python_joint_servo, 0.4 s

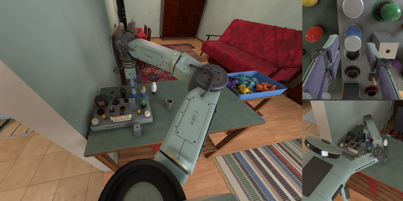R joints 50 108 -80 96 -71 98 -42, 730 5 147, 0 0 -100, -100 0 0, 42. Torso joints 618. Base. Camera 236 -15 530, 69 -13 -71, -18 -98 0
arm.servo_j([0.877, 1.884, -1.394, 1.677, -1.238, 1.706, -0.725])
arm.gripper.move(0.042)
torso.move(0.618)
base.move(0.000, 0.000, 0.000)

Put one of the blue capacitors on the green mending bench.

arm.servo_j([0.887, 1.838, -1.442, 1.722, -1.287, 1.655, -0.711])
